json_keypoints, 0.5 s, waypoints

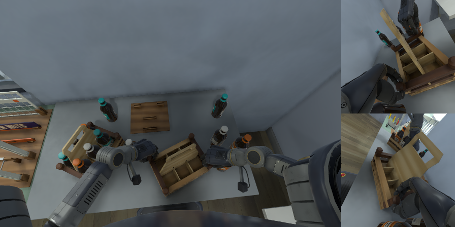R 249 -197 111, 0 0 -100, 40 92 0, 20, tips 15 28 124, 23 62 126, 6 62 125, -10 43 56, -22 42 51. L 307 65 110, 0 0 -100, -53 85 0, 19, tips 15 -28 125, 25 -62 126, 6 -62 125, -10 -43 56, -22 -42 51. Base. Head -6 60. Camera 98 -8 855, 49 -5 -87, -10 -99 0
{"right": {"points": [248.0, -197.1, 231.0, 240.6, -214.9, 110.9, 256.6, -178.7, 111.1], "thumb": [14.8, 27.8, 124.5], "index": [23.4, 62.5, 125.7], "middle": [5.8, 62.4, 124.6], "ring": [-10.2, 43.2, 55.8], "little": [-21.8, 41.6, 50.9]}, "left": {"points": [307.4, 65.7, 229.7, 296.8, 82.2, 109.6, 317.5, 48.7, 109.7], "thumb": [14.9, -27.8, 124.9], "index": [24.6, -62.4, 125.6], "middle": [6.0, -62.1, 125.4], "ring": [-10.3, -42.6, 55.9], "little": [-21.7, -41.5, 51.1]}, "base": [0.0, 0.0, 0.000], "head": [-0.100, 1.050]}

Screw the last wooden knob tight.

{"right": {"points": [247.9, -197.6, 230.6, 237.2, -223.3, 110.5, 260.1, -171.3, 110.8], "thumb": [14.7, 18.1, 124.6], "index": [23.8, 73.9, 125.8], "middle": [5.8, 72.7, 125.7], "ring": [-10.2, 41.2, 59.8], "little": [-21.8, 40.6, 54.9]}, "left": {"points": [307.3, 66.0, 230.1, 300.7, 75.9, 110.1, 313.6, 55.2, 110.1], "thumb": [17.8, -39.1, 122.4], "index": [22.6, -52.6, 122.5], "middle": [6.0, -59.5, 124.5], "ring": [-10.6, -42.0, 56.0], "little": [-21.1, -40.7, 52.0]}, "base": [0.1, 0.0, 0.000], "head": [-0.102, 1.049]}
